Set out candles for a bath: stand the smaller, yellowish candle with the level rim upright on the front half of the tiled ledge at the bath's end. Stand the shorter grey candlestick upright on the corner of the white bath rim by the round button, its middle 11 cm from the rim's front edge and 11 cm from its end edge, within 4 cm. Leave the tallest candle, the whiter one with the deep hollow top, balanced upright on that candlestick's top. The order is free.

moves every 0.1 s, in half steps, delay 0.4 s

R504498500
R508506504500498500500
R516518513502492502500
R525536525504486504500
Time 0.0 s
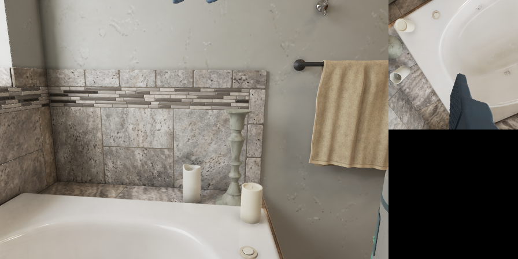C511 R491459404500600500422500438090e577415370

R533552537506482506500
R539568545508480508500
R540576549510480508500
R540578549510480510500
R536580551510482512500
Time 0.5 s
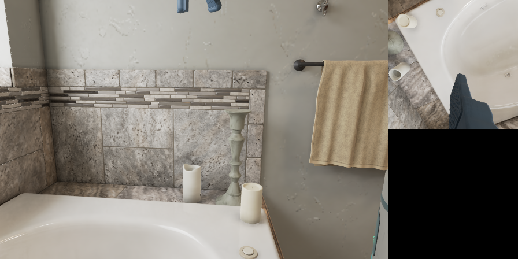C511 R494465407498600502426500432090e581413370

R534582549512486514500
R532584549512490514500
R530584547513494516500
R526588547513498518500
R523586543515502521500
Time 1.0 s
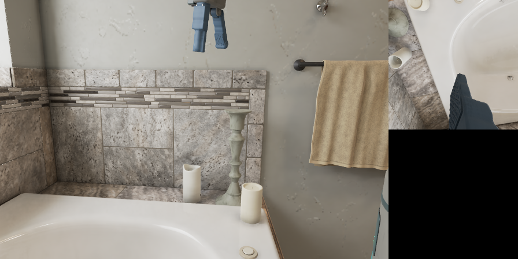C511 R502484419490599507439499421090e592408369

R521586543517506523500
R521582537519508523500
R521580531519508525500
R521578527521506527500
R521578523521506527500
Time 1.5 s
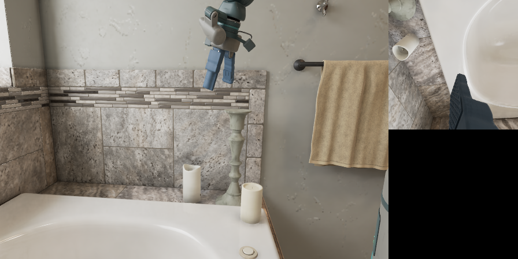C511 R510510433473594519442500418090e597407371

R521578519521506527500
R522580515521506527500
R526584509519510525500
R530590501515516519500
R536584489512522512500
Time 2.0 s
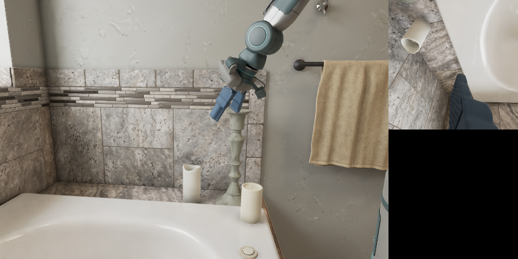C511 R514530440456583535438500421090e595408376

R545570477510528508500
R553558468508532506500
R557552464508534506500
R559550466508534506500
R557550466508534504500
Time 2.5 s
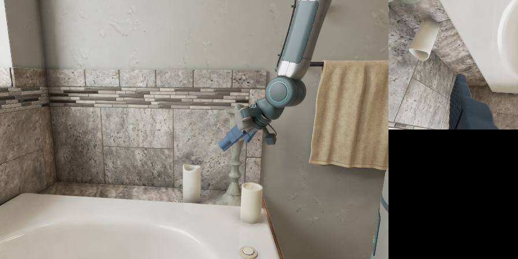C511 R523554441448567553428500430090e580419388

R553556470508532504500
R547564474510530502500
R534564487508524502500
R518552499504514502500
R508532504
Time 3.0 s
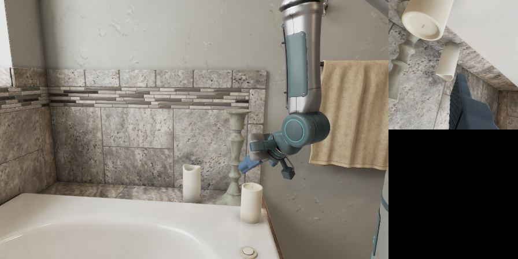C511 R537568432464561571411500455090e561433387

R504512502500502500500
R502500500
hold
hold
hold
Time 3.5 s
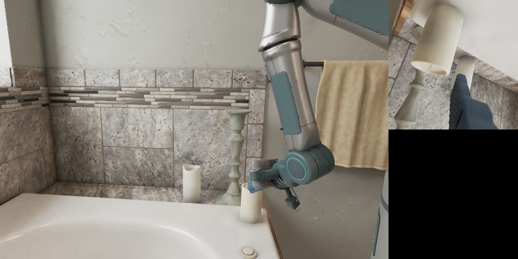C511 R543581430474557578405500468090e544452386

hold
R502496500
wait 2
R502500502
R498510512
R491524526
R485534540
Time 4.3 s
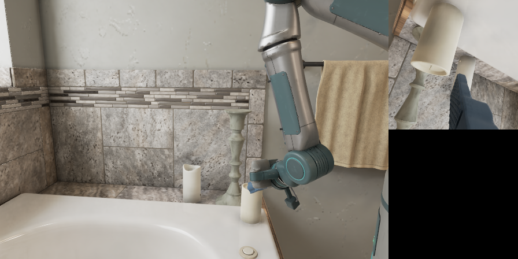C511 R543582430474557578405500468090e544452386

R482538545
R487534544
R491528536
R493520528
R495514524
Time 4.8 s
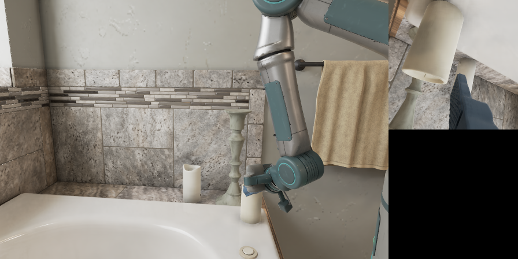C511 R540588436474557578405500468090e544456391

R497510520
R502508514
R502504506
R500498502
hold
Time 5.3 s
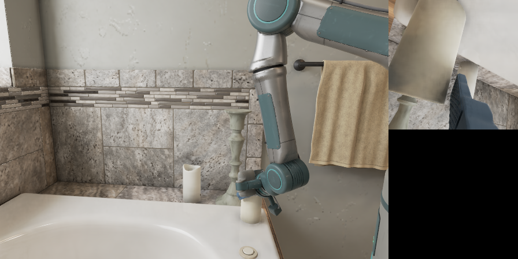C511 R538594445474557578405500468090e545463399

hold
R502498498500500500460
R502498498500500500460
R502498500500500500460
R502498500500500500465
R502498500
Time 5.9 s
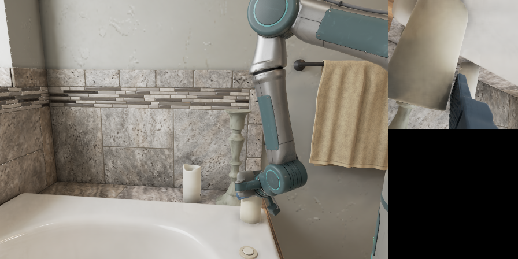C511 R538595446474557578405500468090e545464401

hold
R500496500
R500490500
R502478500
R502466500
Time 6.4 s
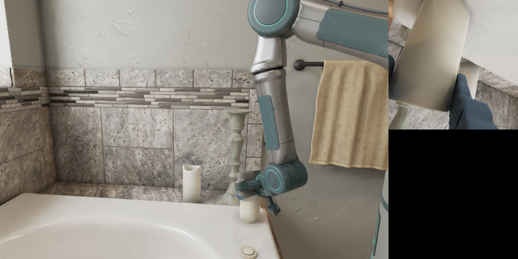C511 R538595446474557578405500468066e545464401

R502458500
R502458498
R502460498
R502474500
hold
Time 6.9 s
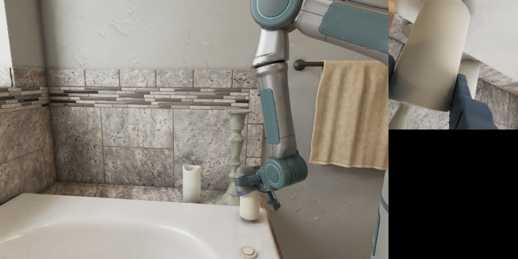C511 R538591446474557578405500468066e547461401

hold
hold
R486496508
R467496519
R443496532
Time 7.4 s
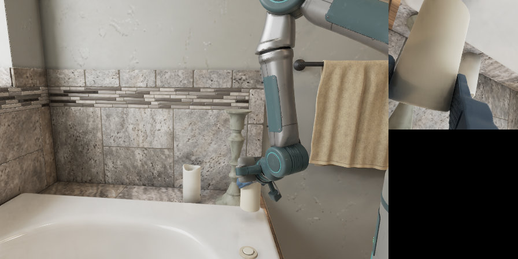C511 R538585446474557578405500468066e550453399

R427494544
R414492551
R408492555500498500500
R404492555
R406492555
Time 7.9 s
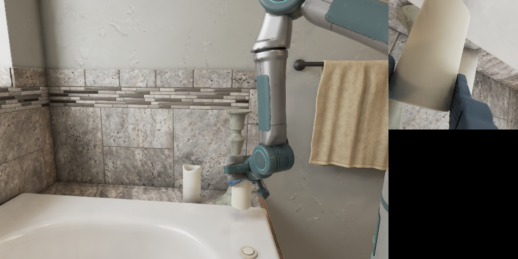C511 R529585452474557578405500469066e550454398

R406492553500498500500
R406492553500496500500
R406494553500494500500
R406494555502492500500
R408498555502488500500
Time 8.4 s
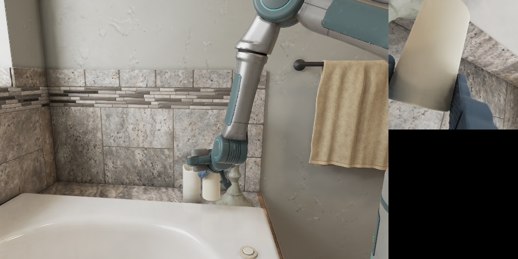C511 R506585465474557578405500469066e548457399

R408502555500484500500
R410506555500482500500
R410510553502480500500
R416520549502478500500
R425530544502478500500
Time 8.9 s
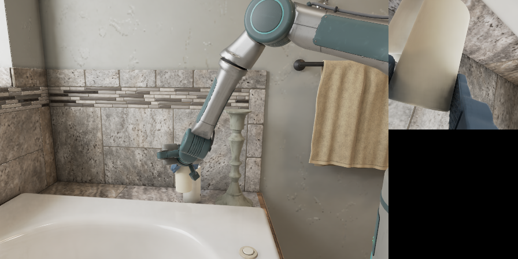C511 R478585481469558576407500462066e544468402

R445544532502482502500
R465556519500488502500
R486556510
R498546504502498500500
R504536500
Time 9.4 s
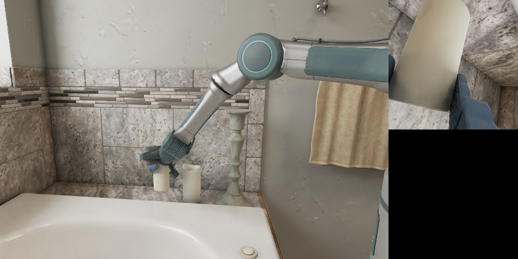C511 R456592494457558569416501446066e542488408

R506528498
R504520498
R504514498
hold
hold
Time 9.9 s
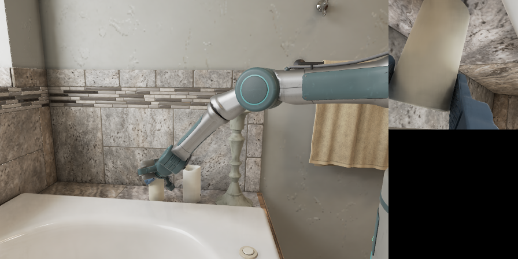C511 R452605496453557567418500443066e542506410

R506500498500500500516
hold
R504500498
hold
hold
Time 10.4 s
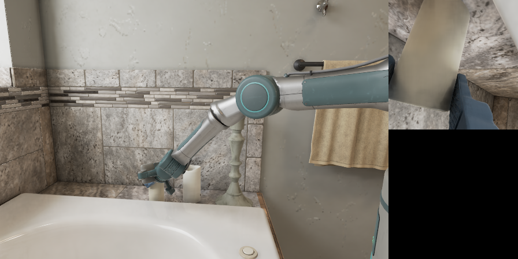C511 R452608496453557568418500443066e543511410

hold
R504496496
R506490490
R511484482
R517474475
R525466467
R537454459
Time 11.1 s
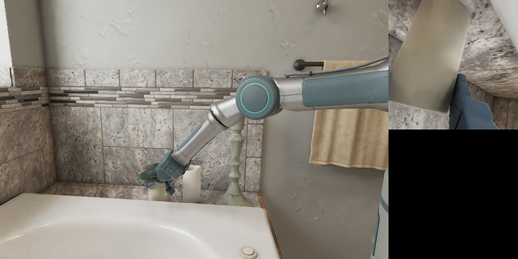C511 R452608496454557568418500443082e543511410

R548446454
R558442450
R564442450500498500500
R572442454502496500500
R577442461502496502500
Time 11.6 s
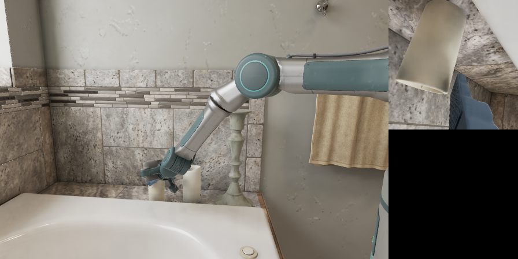C511 R456602489453557568418500443082e541496408

R583444465504494502500
R587446471506492504500
R591448475506492504500
R593450479506490504500
R595450481508488506500
